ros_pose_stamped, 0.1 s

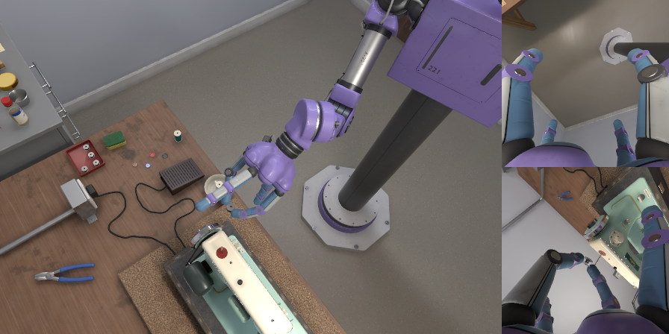R 768 -305 379, 73 -25 -64, 32 95 0, 16, tips 0 -18 179, 129 0 171, 0 18 179, -136 0 166. L 329 364 560, 0 0 -100, 0 -100 0, 195, tips 0 110 179, 110 0 179, 0 -110 179, -110 0 179. Camera 1045 -140 1174, -43 -21 -88, -55 83 7
right_pose: {position: {x: 0.7679, y: -0.3053, z: 0.3794}, orientation: {x: 0.150, y: 0.894, z: -0.068, w: 0.417}}
right_gripper: {position: 0.0164}
right_thumb: {thumb_x: 0.0000, thumb_y: -0.0176, thumb_z: 0.1785}
right_index: {index_x: 0.1289, index_y: 0.0000, index_z: 0.1706}
right_middle: {middle_x: -0.0002, middle_y: 0.0184, middle_z: 0.1790}
right_ring: {ring_x: -0.1360, ring_y: 0.0000, ring_z: 0.1661}
left_pose: {position: {x: 0.3286, y: 0.3635, z: 0.5597}, orientation: {x: -1.000, y: 0.000, z: 0.000, w: 0.000}}
left_gripper: {position: 0.1954}
left_thumb: {thumb_x: 0.0000, thumb_y: 0.1098, thumb_z: 0.1788}
left_index: {index_x: 0.1099, index_y: 0.0000, index_z: 0.1788}
left_middle: {middle_x: 0.0000, middle_y: -0.1099, middle_z: 0.1788}
left_ring: {ring_x: -0.1099, ring_y: 0.0000, ring_z: 0.1788}

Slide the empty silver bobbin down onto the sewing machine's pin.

right_pose: {position: {x: 0.7859, y: -0.3037, z: 0.3836}, orientation: {x: 0.150, y: 0.893, z: -0.067, w: 0.419}}
right_gripper: {position: 0.0012}
right_thumb: {thumb_x: 0.0000, thumb_y: -0.0142, thumb_z: 0.1767}
right_index: {index_x: 0.1269, index_y: 0.0000, index_z: 0.1716}
right_middle: {middle_x: -0.0002, middle_y: 0.0119, middle_z: 0.1755}
right_ring: {ring_x: -0.1354, ring_y: 0.0000, ring_z: 0.1666}
left_pose: {position: {x: 0.3285, y: 0.3634, z: 0.5597}, orientation: {x: -1.000, y: 0.000, z: 0.000, w: 0.000}}
